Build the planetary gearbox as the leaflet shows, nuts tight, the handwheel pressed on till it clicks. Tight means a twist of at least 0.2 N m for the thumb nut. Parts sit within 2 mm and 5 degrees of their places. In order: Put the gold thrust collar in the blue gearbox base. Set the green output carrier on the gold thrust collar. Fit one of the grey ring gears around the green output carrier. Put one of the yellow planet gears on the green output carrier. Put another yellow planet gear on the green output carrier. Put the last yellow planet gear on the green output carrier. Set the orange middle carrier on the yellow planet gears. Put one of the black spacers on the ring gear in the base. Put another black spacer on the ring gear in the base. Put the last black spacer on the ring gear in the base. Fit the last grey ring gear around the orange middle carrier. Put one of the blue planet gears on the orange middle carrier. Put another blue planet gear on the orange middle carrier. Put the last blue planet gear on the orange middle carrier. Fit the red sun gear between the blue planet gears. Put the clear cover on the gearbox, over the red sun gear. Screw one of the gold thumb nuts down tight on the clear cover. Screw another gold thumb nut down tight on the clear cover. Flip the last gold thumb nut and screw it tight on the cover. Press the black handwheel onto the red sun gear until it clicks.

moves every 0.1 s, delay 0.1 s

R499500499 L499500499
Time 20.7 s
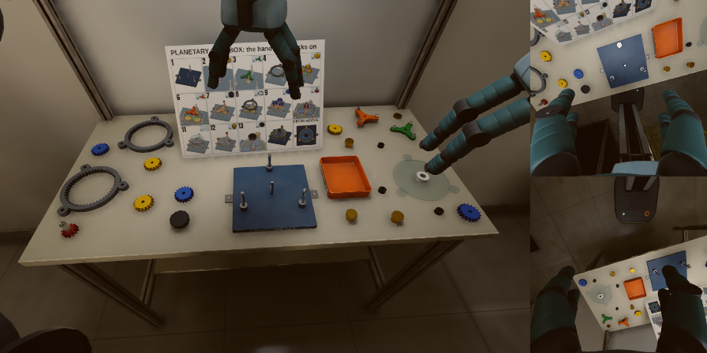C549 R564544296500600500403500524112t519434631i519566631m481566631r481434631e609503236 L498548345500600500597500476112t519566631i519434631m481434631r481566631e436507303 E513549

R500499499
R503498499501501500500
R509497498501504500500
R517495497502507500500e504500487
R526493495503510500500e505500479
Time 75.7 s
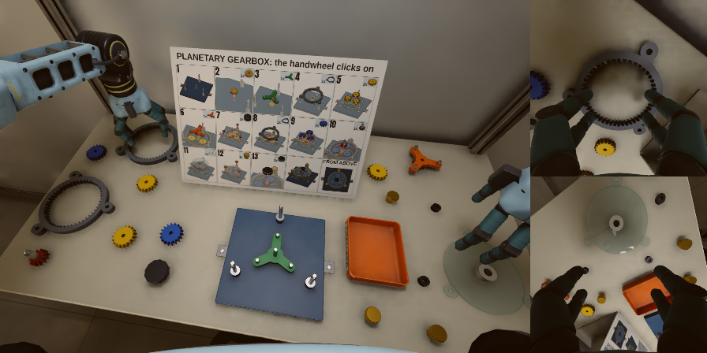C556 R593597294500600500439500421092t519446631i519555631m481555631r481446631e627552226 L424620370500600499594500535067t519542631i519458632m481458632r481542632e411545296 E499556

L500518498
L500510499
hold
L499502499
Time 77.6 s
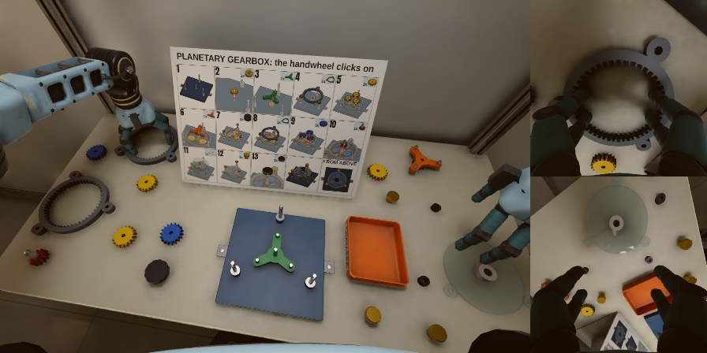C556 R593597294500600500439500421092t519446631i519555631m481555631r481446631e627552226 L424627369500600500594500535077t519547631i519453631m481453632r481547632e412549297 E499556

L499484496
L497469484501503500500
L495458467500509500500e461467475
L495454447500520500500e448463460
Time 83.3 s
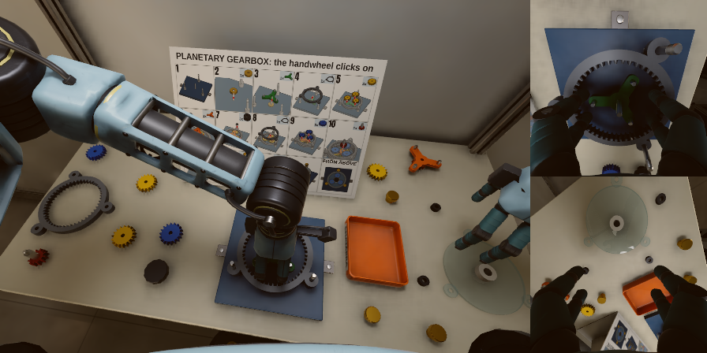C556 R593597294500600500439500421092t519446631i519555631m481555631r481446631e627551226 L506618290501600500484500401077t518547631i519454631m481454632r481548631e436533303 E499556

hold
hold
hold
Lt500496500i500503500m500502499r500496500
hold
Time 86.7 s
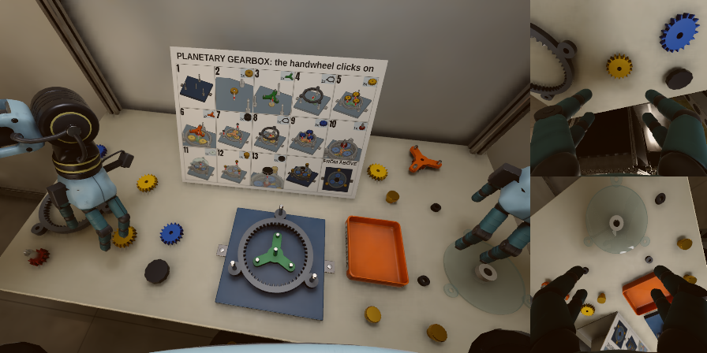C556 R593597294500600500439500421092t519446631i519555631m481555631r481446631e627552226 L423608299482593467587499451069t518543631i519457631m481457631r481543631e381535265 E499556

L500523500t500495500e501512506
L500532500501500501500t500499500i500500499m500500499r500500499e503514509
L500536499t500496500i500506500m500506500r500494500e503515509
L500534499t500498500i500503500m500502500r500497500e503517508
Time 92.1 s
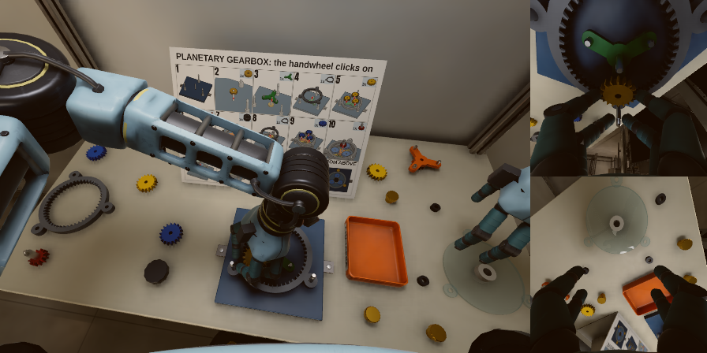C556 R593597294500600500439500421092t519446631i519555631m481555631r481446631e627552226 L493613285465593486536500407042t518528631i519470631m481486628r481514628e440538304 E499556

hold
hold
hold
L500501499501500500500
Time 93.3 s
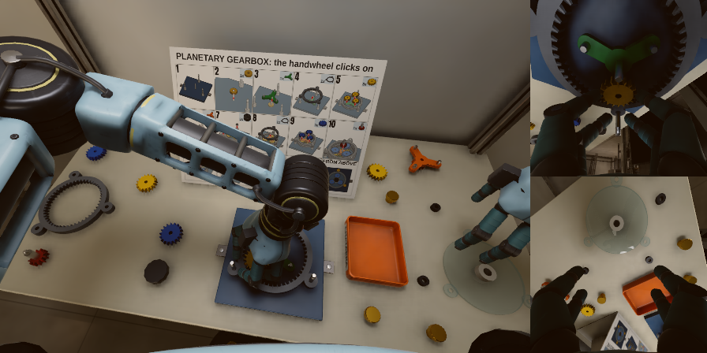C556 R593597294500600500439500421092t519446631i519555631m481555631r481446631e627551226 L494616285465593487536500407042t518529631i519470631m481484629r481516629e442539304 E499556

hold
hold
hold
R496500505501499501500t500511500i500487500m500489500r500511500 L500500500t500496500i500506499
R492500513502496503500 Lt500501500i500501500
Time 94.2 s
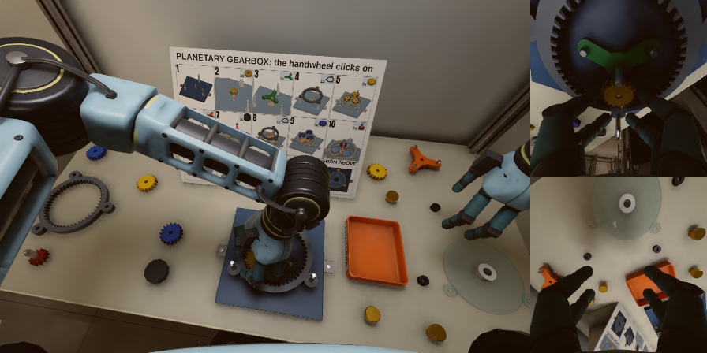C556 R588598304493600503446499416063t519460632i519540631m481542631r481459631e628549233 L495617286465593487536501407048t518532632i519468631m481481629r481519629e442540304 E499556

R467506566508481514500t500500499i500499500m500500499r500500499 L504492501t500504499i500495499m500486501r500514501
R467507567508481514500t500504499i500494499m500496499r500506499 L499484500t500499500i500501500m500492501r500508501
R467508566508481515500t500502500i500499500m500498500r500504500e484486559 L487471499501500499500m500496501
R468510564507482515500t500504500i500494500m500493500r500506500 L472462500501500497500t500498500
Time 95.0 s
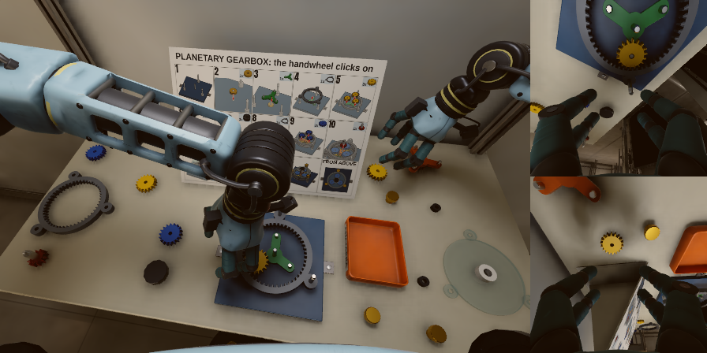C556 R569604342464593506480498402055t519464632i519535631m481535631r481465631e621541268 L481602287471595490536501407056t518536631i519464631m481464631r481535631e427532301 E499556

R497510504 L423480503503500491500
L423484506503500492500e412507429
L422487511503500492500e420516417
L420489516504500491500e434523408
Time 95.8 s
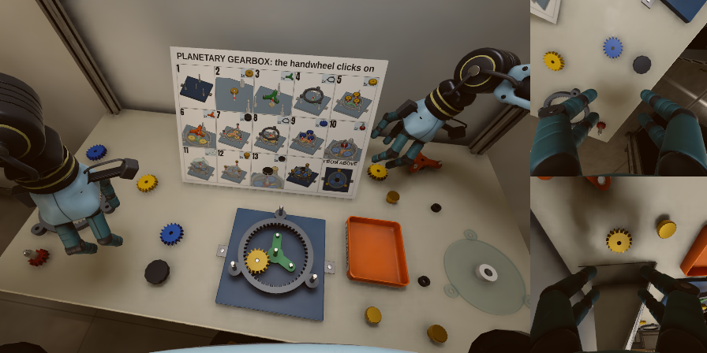C556 R569608345463593507481499402056t519464631i519536631m481536631r481464631e619542272 L432592293495600498536500407056t518536631i519464631m481464631r481536631e376540252 E499556

L434503485502500496500
L446507490
L465511496
L481513499500500501500
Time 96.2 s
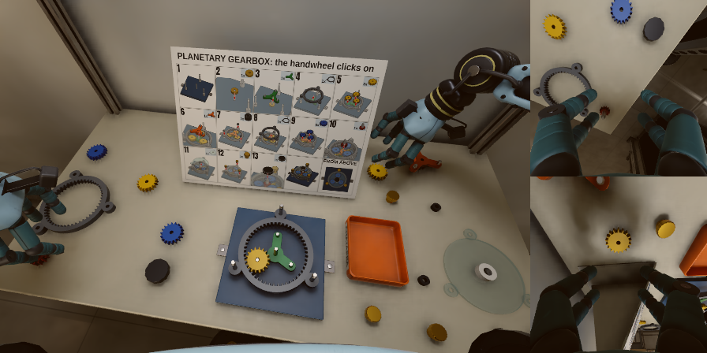C555 R569607345463593507480500402056t519464631i519536631m481536631r481464631e619542273 L411593290501600500536500407056t518536631i519464631m481464631r481536631e374551225 E499556

L493510499
hold
hold
hold
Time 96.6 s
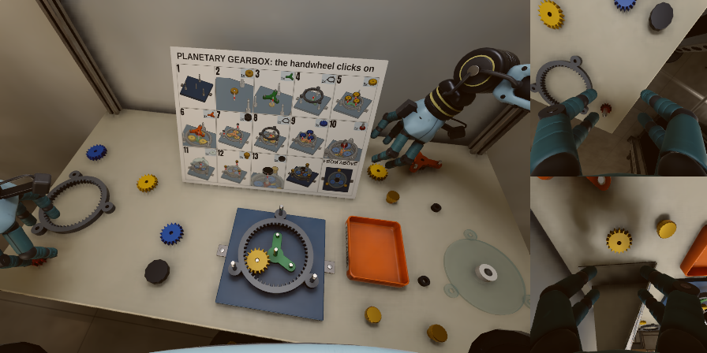C556 R569608345463593507480500402056t519464631i519536631m481536631r481464631e619542272 L408596290500600500536500407056t518536631i519464631m481464631r481536631e375552221 E499556

hold
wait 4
L501500500
hold
hold
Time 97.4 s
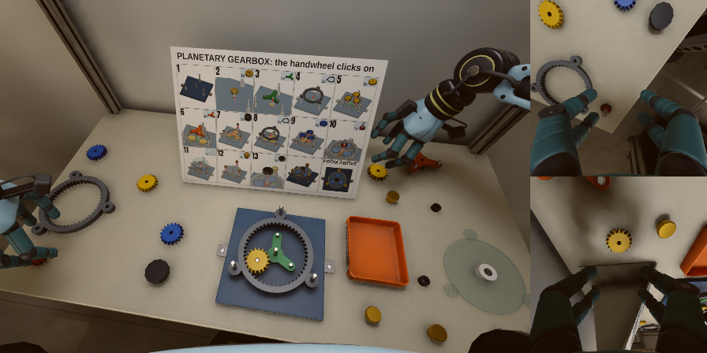C556 R569608345463593507480500402056t519464631i519536631m481536631r481464631e619542272 L408596290500600500536500407056t518536631i519464631m481464631r481536631e375552222 E499556

L500499499
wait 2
R501505498
R501512498 L500500499
R502524498501501500500
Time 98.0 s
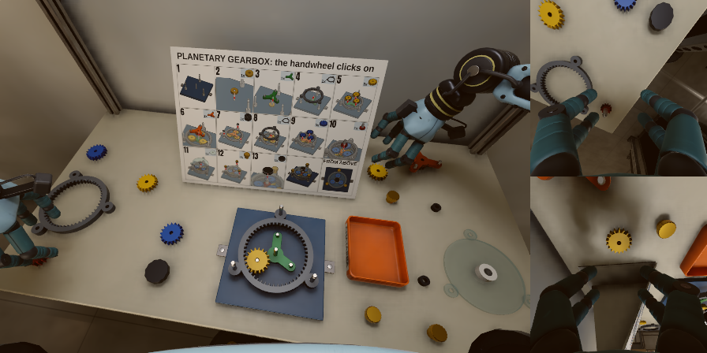C556 R569608345463593507480500402056t519464631i519536631m481536631r481464631e619542272 L408596290500600500536500407056t518536631i519464631m481464631r481536631e375552222 E499556

R502533498
R502537499501502500500
R501535499
R501527499
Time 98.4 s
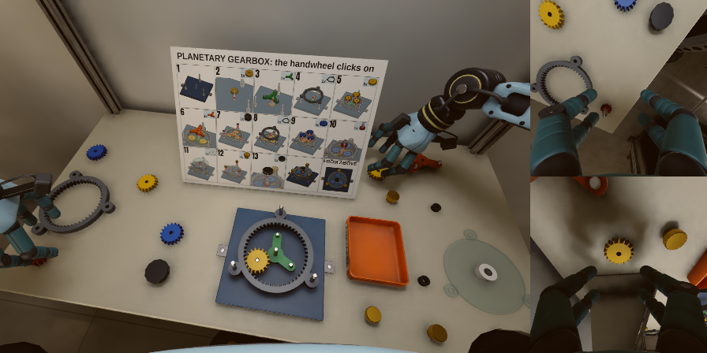C556 R569619345463593508479500402056t519464631i519536631m481536631r481464631e619546273 L408596290500600500536500407056t518536631i519464631m481464631r481536631e375552222 E499556

R500519498
R500510499
R500505499
hold
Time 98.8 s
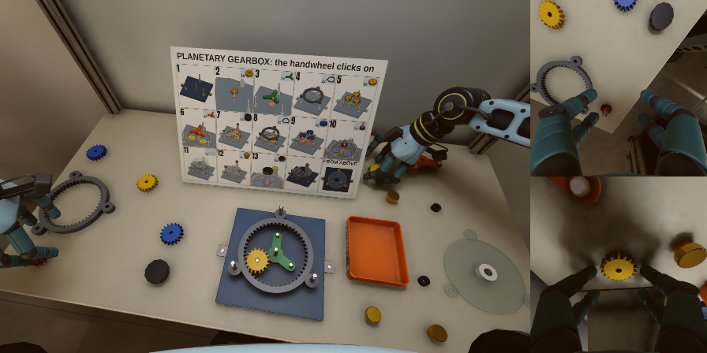C556 R569625345463593508479500402056t519464631i519536631m481536631r481464631e618547274 L408596290500600500536500407056t518536631i519464631m481464631r481536631e375552222 E499556

hold
hold
Rt500506500i500494500m500494500r500506500
Rt500512500i500488500m500488500r500512500
Rt500512500m500488500r500512500
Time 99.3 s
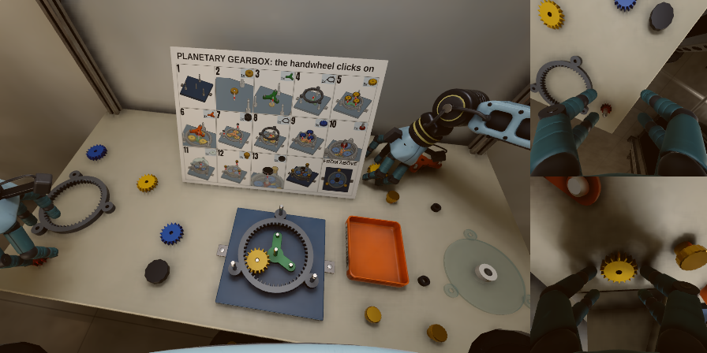C556 R569625345463593508479500402054t519465631i519535631m481535631r481465631e618547274 L408596290500600500536500407056t518536631i519464631m481464631r481536631e375552222 E499556

Rt500512500i500488500m500488500r500512500
Rt500503499i500496499m500498499r500502499
Rt500507498i500488498m500493498r500507498
Rt500512496i500479494m500488495r500512495
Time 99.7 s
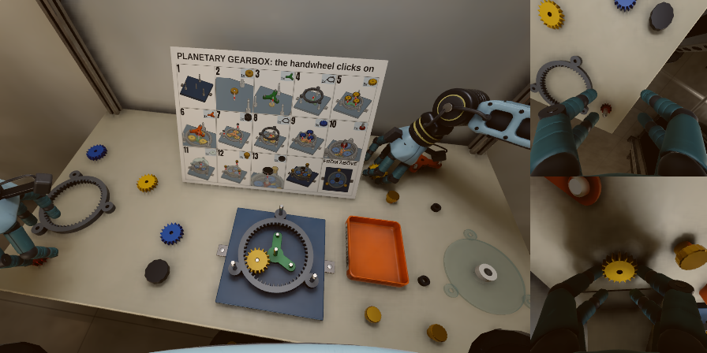C556 R569625345463593508479500402043t519472632i519531632m481523631r481477631e618547274 L408596290500600500536500407056t518536631i519464631m481464631r481536631e375552222 E499556

Rt500514496i500477494m500485495r500515495
R500499499t500515496i500475493m500486496r500514496
R501493499m500492497r500508497
R504485497500498500500m500496499r500503499
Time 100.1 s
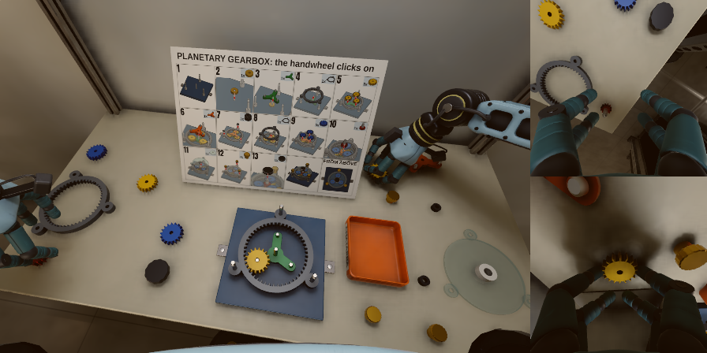C556 R569625345463593508479500402041t519473631i519531631m481510626r481490626e618547274 L408596290500600500536500407056t518536631i519464631m481464631r481536631e375552222 E499556

R509473489500491500500m500499500
R513466479500481500500
R513467470500467500500e507490485
R508471466500456500500 Le500504501
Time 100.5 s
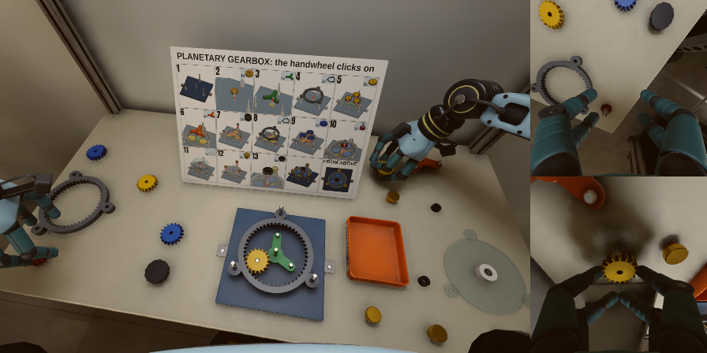C556 R571618342463593506486500401041t519473631i519530631m481507626r481492625e620546271 L408596290500600500536500407056t518536631i519464631m481464631r481536631e375552222 E499556

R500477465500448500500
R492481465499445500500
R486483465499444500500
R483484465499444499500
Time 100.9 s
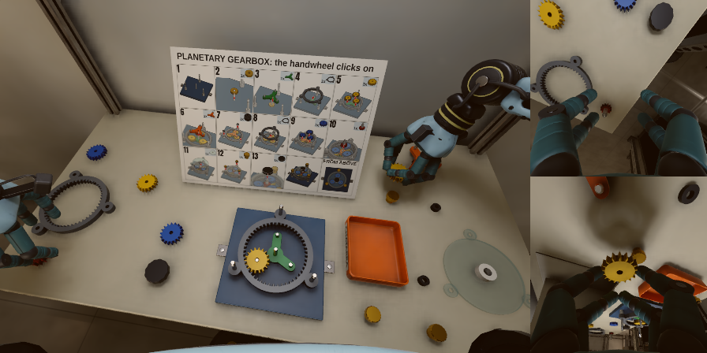C556 R573610331465593487537501407041t519473631i519530631m481507626r481492625e621544269 L408596290500600500536500407056t518536631i519464631m481464631r481536631e375553222 E499556

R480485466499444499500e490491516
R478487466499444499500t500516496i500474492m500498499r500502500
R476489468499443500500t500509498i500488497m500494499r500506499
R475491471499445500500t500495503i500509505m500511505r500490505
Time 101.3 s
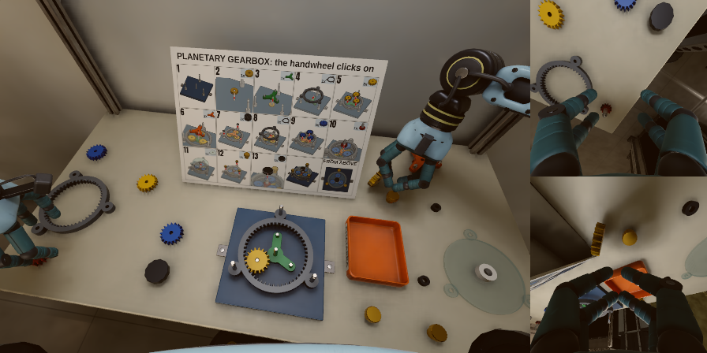C556 R567605320480593469584500446006t519487627i519509626m481507626r481492626e619541273 L408596290500600500536500407056t518536631i519464631m481464631r481536631e375553222 E499556

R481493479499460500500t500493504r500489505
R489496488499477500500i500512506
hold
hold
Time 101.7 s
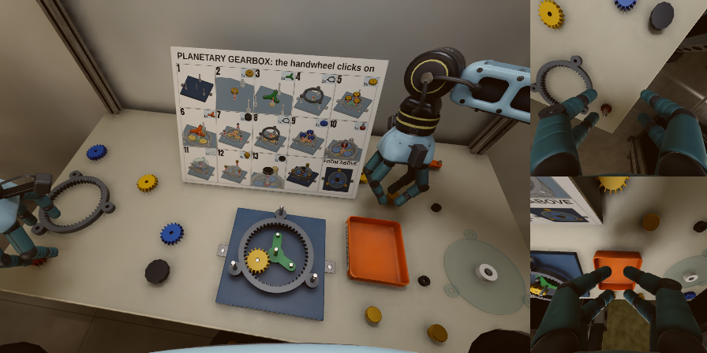C556 R561603313497593463600500492016t519483631i519515630m481516630r481484630e615540278 L409596290500600500536500407056t518536631i519464631m481464631r481536631e375553222 E499556

hold
R501493499t500497500i500503500m500503500r500497500
R501486501500502500500t500485500i500515500m500515500r500485500
R504484510499513500500t500482500i500518500m500518500r500482500
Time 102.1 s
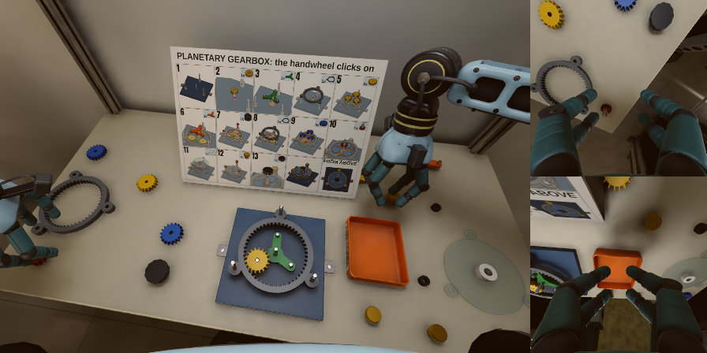C556 R561602312498593462600500494020t519482631i519518631m481518631r481482631e615540279 L408596290500600500536500407056t518536631i519464631m481464631r481536631e375553222 E499556

R507486520497526500500
R512492528496539501500t500493500
R515498533495546502500r500496500
R517503534495551503500
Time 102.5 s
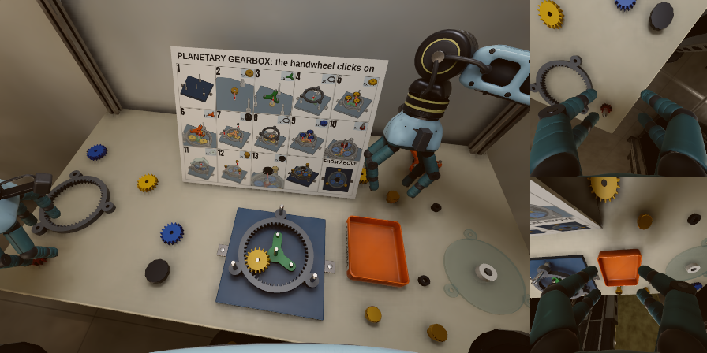C556 R562598318489592462596500472054t519464631i519534631m481535631r481466631e615539279 L408596290500600500536500407056t518536631i519464631m481464631r481536631e375553222 E499556

R517506534495552504500
R515508533496552504500e507504490
R512511532497550505500
R507514529498542504500
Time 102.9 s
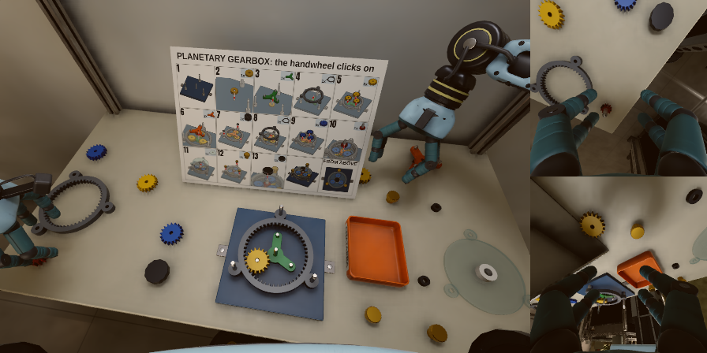C556 R567599329465589469566500425055t519464631i519535631m481536631r481464631e617542276 L408596290500600500536500407056t518536631i519464631m481464631r481536631e375553222 E499556

R502517525499533503500
R497517516500520502500
R495516508
R495511502
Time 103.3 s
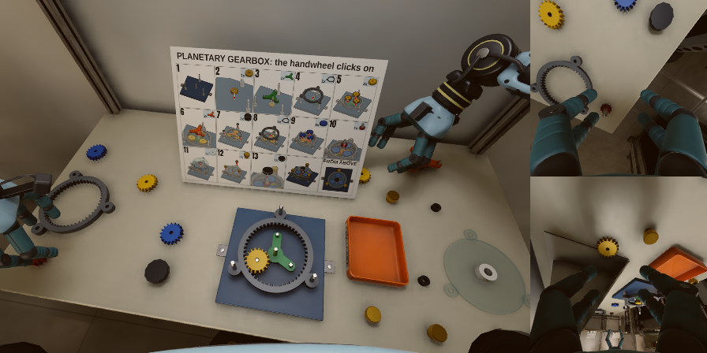C556 R568604338453587484531499405055t519464631i519536631m481536631r481464631e617543275 L408596290500600500536500407056t518536631i519464631m481464631r481536631e375553222 E499556

hold
hold
hold
hold
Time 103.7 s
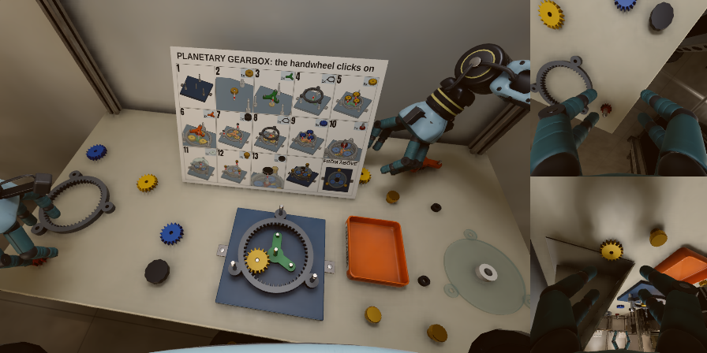C556 R567607339452586486528500404055t519464631i519536631m481536631r481464631e617544275 L408596290500600500536500407056t518536631i519464631m481464631r481536631e375553222 E499556

R501502499501496500500
R502506500501489500500
R502514501502478501500
R501521502502467502500
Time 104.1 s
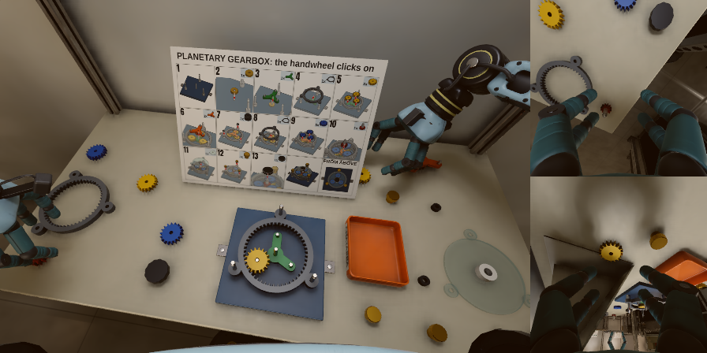C556 R567608339453586483534501406055t519464631i519536631m481536631r481464631e617544276 L408596290500600500536500407056t518536631i519464631m481464631r481536631e375553222 E499556

R495526502502458503500
R489528502502455503500
R485526500502462503500
R484522499502473502500
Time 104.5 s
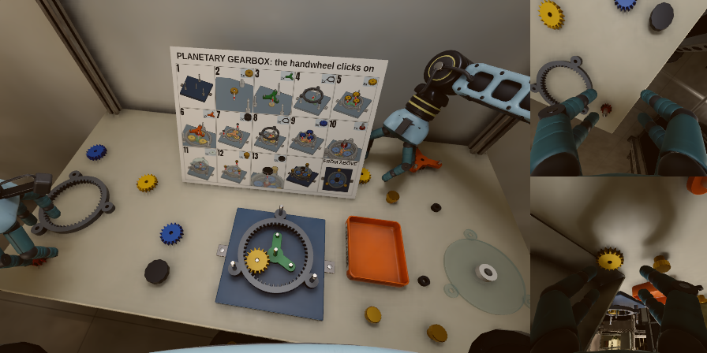C556 R565616339461585465571504430055t519464631i519536631m481536631r481464631e608548286 L408596290500600500536500407056t518536631i519464631m481464631r481536631e375553222 E499556

R486517498502485501500
R489514497
R492510497
R495507497
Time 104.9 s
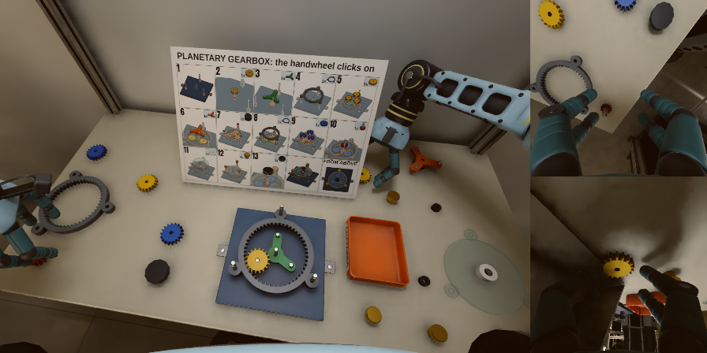C556 R561622339467585460583506444055t519464631i519536631m481536631r481464631e602552291 L408596290500600500536500407056t518536631i519464631m481464631r481536631e375553222 E499556

R497504498
R499502498
R500501499
Re498498502
hold
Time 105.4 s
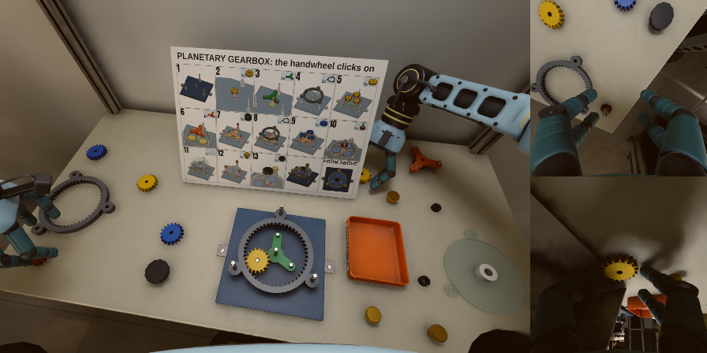C556 R560624339467586460583506444056t519464631i519536631m481536631r481464631e602552292 L408596290500600500536500407056t518536631i519464631m481464631r481536631e375553222 E499556

hold
Ri500501500
hold
Rt500512500i500488500m500488500r500512500
hold
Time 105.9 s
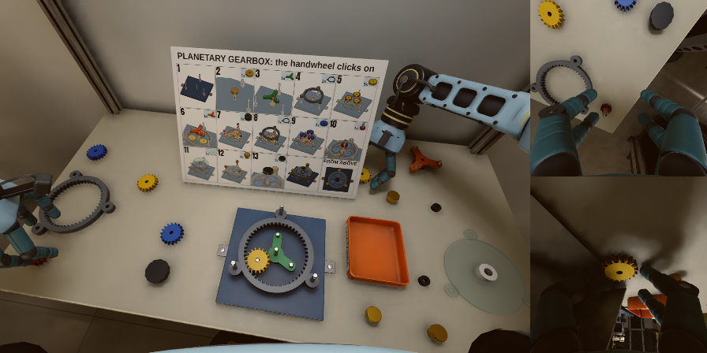C556 R560624339467586460583506444056t519464631i519536631m481536631r481464631e601552292 L408596290500600500536500407056t518536631i519464631m481464631r481536631e375553222 E499556

Rt500512500m500488500r500512500
Rt500500499i500501500m500489500r500511500
Rt500505498i500491498m500495499r500505499
Rt500510497i500483496m500490497r500510497
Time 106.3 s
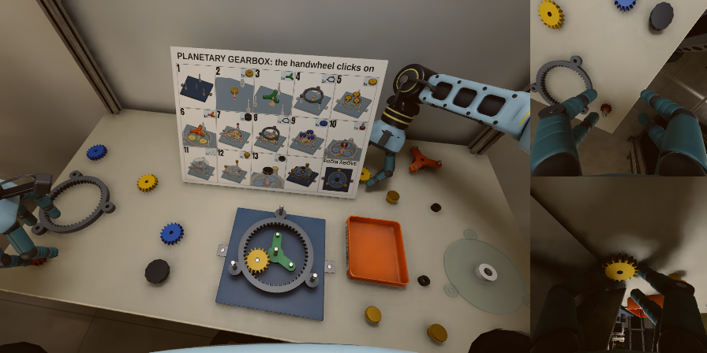C556 R560624339467586460583505444044t519472632i519532632m481524631r481476631e601552292 L408596290500600500536500407056t518536631i519464631m481464631r481536631e375553222 E499556

Rt500515496i500477494m500487494r500513494
Rm500488495
R500499499t500515496i500476494m500490496r500510496
R501497500m500496499r500505499
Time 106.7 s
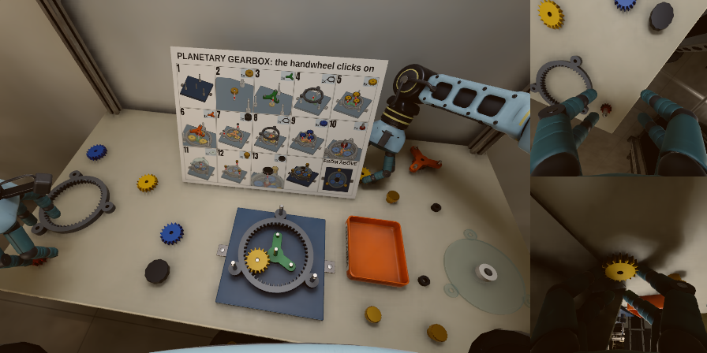C556 R560624339467586460583506444042t519473630i519531631m481512627r481488627e601552292 L408596290500600500536500407056t518536631i519464631m481464631r481536631e375553222 E499556

R505493500r500502500
R509488501t500510498i500482496m500505502r500495502
R516482501t500507499i500488498m500510504r500490504
R521477500
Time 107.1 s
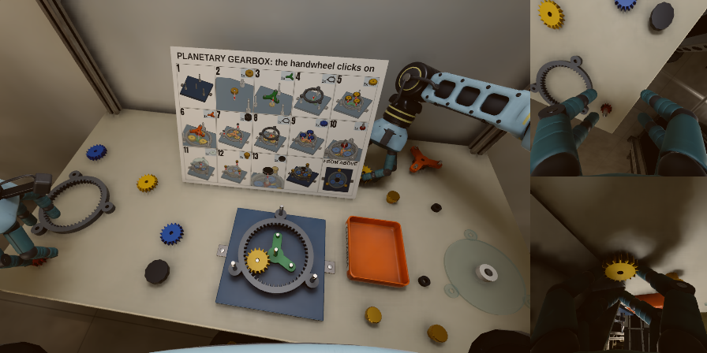C556 R561622339467586460583506444041t519473630i519531631m481508626r481492626e602551291 L408596290500600500536500407056t518536631i519464631m481464631r481536631e375553222 E499556

R524475499i500487498
R524475499
R521473491499499500500
R515468477499498500500t500509498i500485497m500498499r500502499
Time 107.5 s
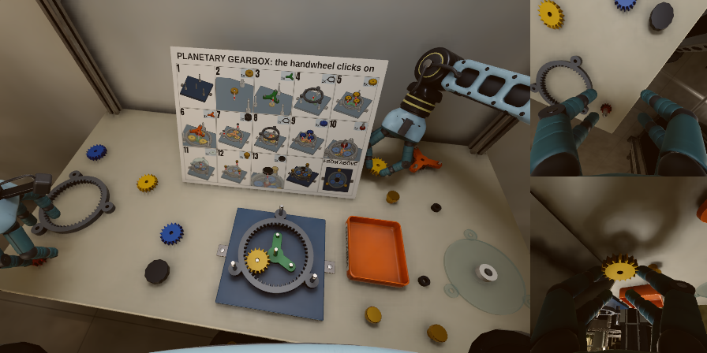C556 R568615339467586460583506444042t519473631i519531631m481517629r481483629e605548289 L408596290500600500536500407056t518536631i519464631m481464631r481536631e375553222 E499556

R502468458500491499500i500486497m500499499r500501499
R487473439500479499500t500510498i500484497m500497499r500503499
R473481428500468498500t500511498i500482496m500496499r500504499e517487479
R463486423499461498500t500512497i500479495m500494498r500505498
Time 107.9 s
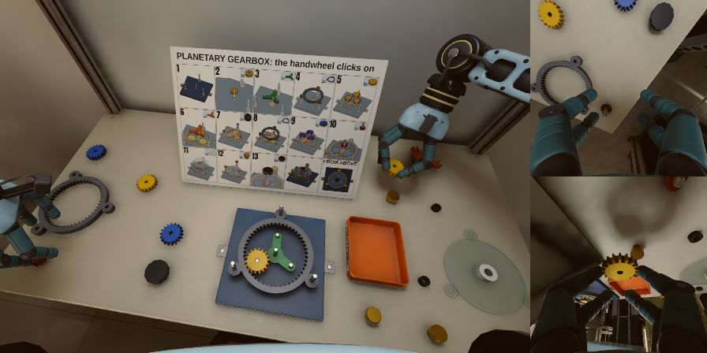C556 R570606329471586458587506451042t519473631i519531631m481516629r481484629e613544281 L408596290500600500536500407056t518536631i519464631m481464631r481536631e375553222 E499556

R456490426499458498500t500514497i500477494m500493498r500506498
R451493432499458498500t500515496i500475493m500493497r500507497
R446496441500458498500i500476493r500505498
R443497449500458498500
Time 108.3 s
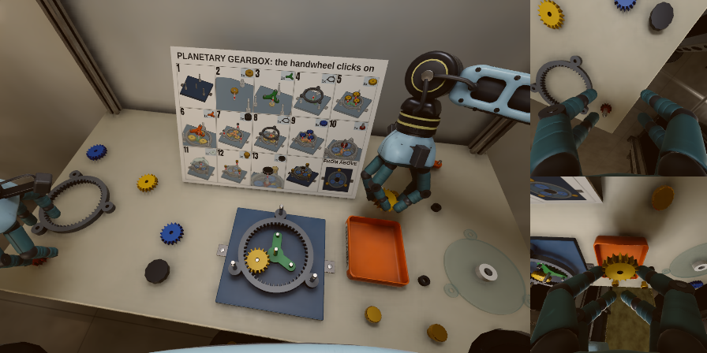C556 R556601303497587450600503499041t519474631i519531631m481509626r481491626e613541282 L408596290500600500536500407056t518536631i519464631m481464631r481536631e375553222 E499556

R440498455500458499500m500499500r500501500
R439499456500458499500e439495547
R437501459500459499500e426496546
R434504464501460500500e415497541
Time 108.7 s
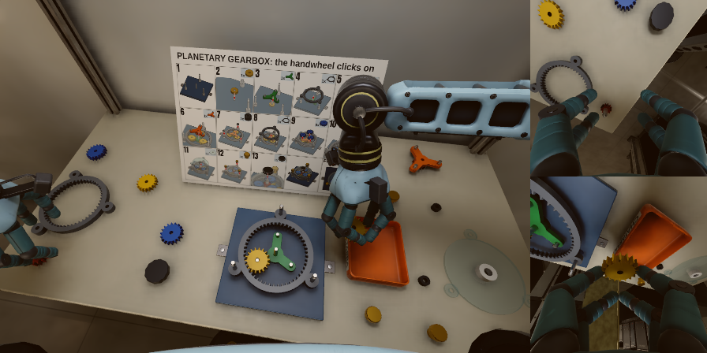C556 R540601291519587454592500539041t519474631i519531631m481508626r481492626e601539293 L408596290500600500536500407056t518536631i519464631m481464631r481536631e375553222 E499556

R439511476501467500500
R450519490500478501500
R467525498500489501500
R485526499
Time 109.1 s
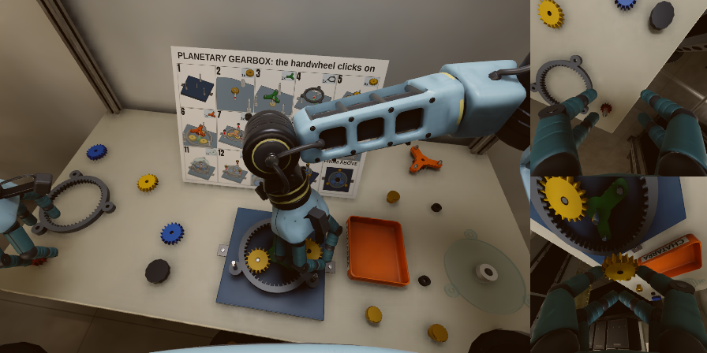C556 R521604283536587466571498571041t519474631i519531631m481508626r481492626e576539304 L409596290500600500536500407056t518536631i519464631m481464631r481536631e376553222 E499556

R496522496
R500514496
R501507497
R500503498t500510498i500482496m500505502r500495502
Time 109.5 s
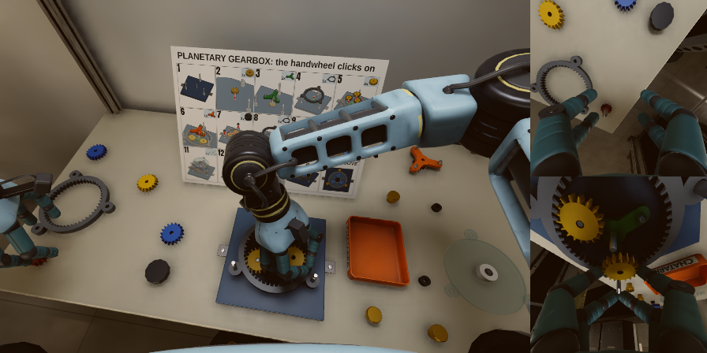C556 R517611283537587467568499573041t519474631i519531631m481508626r481492626e570543305 L409596290500600500536500407056t518536631i519464631m481464631r481536631e375553222 E499556

Rt500507499i500488498m500510503r500490503
hold
Ri500487498
hold
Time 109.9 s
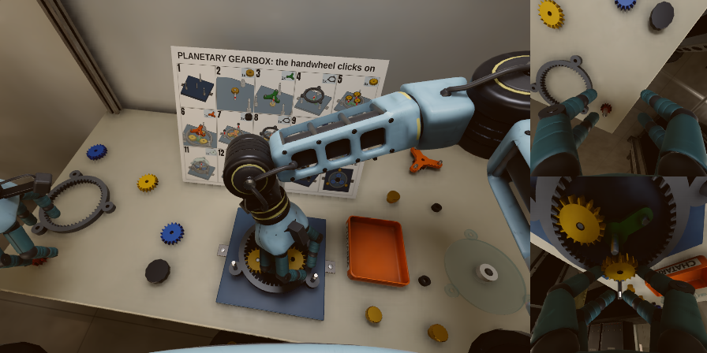C556 R517612283537587467568499573042t519473631i519531631m481514628r481486628e570544305 L409596290500600500536500407056t518536631i519464631m481464631r481536631e375553222 E499556

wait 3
R502500499
R503500499
hold
hold
